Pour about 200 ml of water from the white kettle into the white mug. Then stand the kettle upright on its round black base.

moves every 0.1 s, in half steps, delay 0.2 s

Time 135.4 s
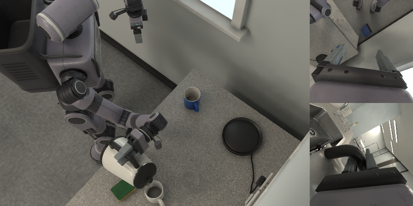C564 R435866366431500427481403518027e433921433 L452849502500600500492500600094e431816567

R505490497506500505500
hold
hold
hold
hold
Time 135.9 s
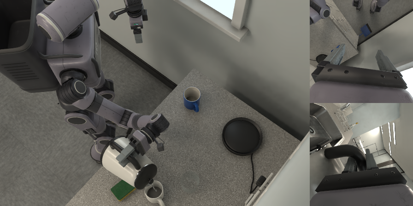C564 R436865364431500427485402515027e435919432 L453849502500600500492500600094e431816567

hold
R501492502505500504500
R503490498506500505500
R505490497506500505500
R505492497506500505500
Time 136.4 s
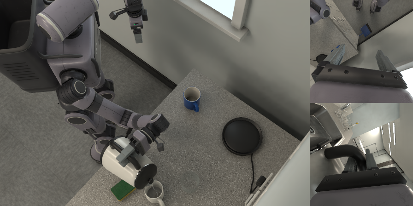C564 R437865364431500427486402514027e435919432 L452849502500600500492500600094e431816567

hold
hold
R498494501504500502500
hold
hold
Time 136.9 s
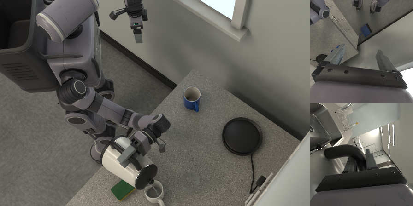C564 R438864363431500427487402512027e436918431 L452849502500600500492500600094e431816567

R501494502504500502500
R502492499505500504500
R502492499
R502492499505500504500
hold
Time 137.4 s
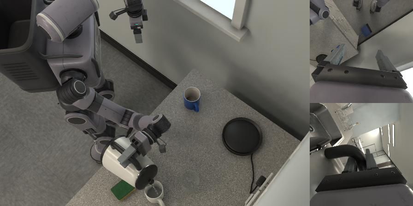C564 R438864363431500427488401511028e437917431 L453849502500600500492500600094e431816567

hold
hold
hold
R501494502505500504500
R503492498
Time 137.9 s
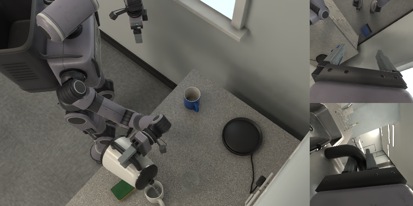C564 R438864362431500427489401510028e437917431 L452849502500600500492500600094e431816567

R503492498505500504500
R502492499505500504500
hold
hold
hold
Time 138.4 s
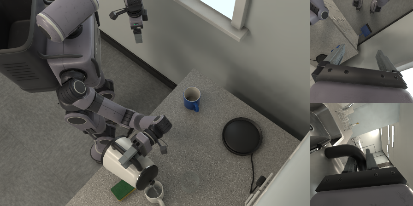C564 R439863362431500427490401509028e438916431 L452849502500600500492500600094e431816567

R502494499505500504500
R503492498
R503492498506500505500
R503492498
hold
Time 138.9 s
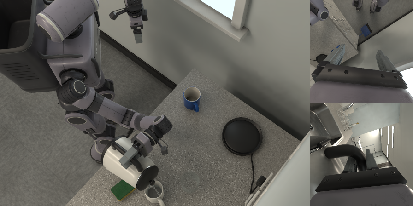C564 R439863361431500428491401508028e438916431 L453849502500600500492500600094e431816567

hold
R499494503
Re498502494
hold
hold
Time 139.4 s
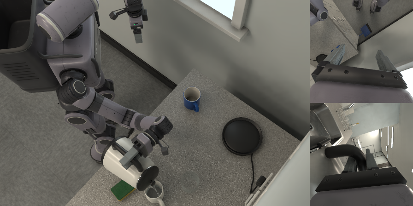C564 R440862361431500427492401507028e439915430 L452849502500600500492500600094e431816567

hold
R502494499505500504500
R503492498506500505500
R505492497507500507500
R505492497
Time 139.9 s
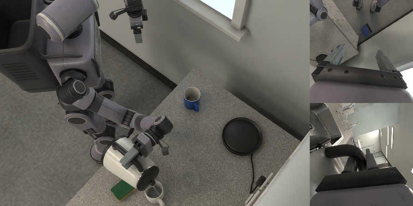C564 R440862360431500427493400506028e438915430 L452849502500600500492500600094e431816567

hold
hold
hold
hold
R502494499505500504500
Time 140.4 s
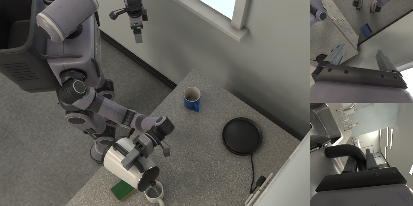C564 R441862360431500427495400505028e439914429 L452849502500600500492500600094e431816567

R503494498506500505500
R505492497507500507500
R503492498
R502492499505500504500
R498494501
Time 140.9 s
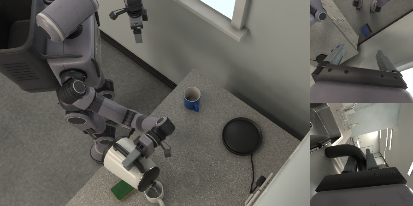C564 R442861359431500427497400503028e440913429 L452849502500600500492500600094e431816567

R487498513498500497500
R476504526490500490500
R471508532487500485500
R468508531486500483500
R469506526487502485500
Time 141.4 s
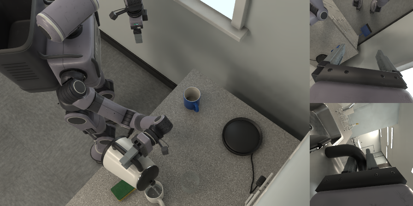C564 R439862362432500427491401509029e438915430 L452849502500600500492500600094e431816567

R476504521489502488500
R487500513496500493500
hold
R498496501502500499500
hold
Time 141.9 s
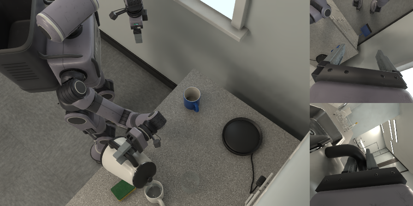C564 R434864367432500427480404519028e434920433 L452849502500600500492500600094e431816567

hold
hold
R499494503500500500500
hold
hold
